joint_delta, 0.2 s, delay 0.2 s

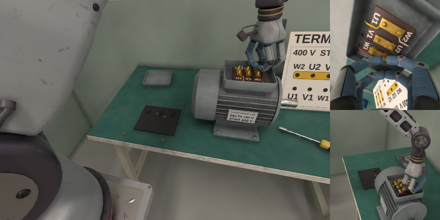R joints 31 43 85 -12 50 -52, 794 -372 227, -4 -16 -99, 87 47 -12, 5, tips 18 -11 130, 18 10 130, -18 6 130, -18 -6 129. Torso joints 455. Base. Camera 226 -214 535, 70 24 -68, 25 -96 -7

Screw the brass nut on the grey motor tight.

R496523459483570673495t500504498i500495499m500497498r500503499 B500500500
